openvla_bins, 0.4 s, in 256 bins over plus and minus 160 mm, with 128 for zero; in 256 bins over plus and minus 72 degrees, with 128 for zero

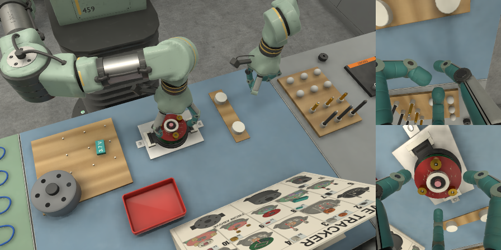R -44 -15 747, -8 51 86, 59 -67 45, 86, tips 0 -53 147, 43 25 147, -43 25 147. L 204 -124 840, -8 51 86, -69 -65 32, 9, tips 0 0 147, 16 -10 108, -16 -10 109. Base. Camera 721, 8 -51 -86

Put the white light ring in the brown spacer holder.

127 130 131 128 128 128 110 128 138 128 123 125 128 132 126 128 128 128 128 128 128 128 17 128 128 128 128 128 128 128 128 128 128 128 128
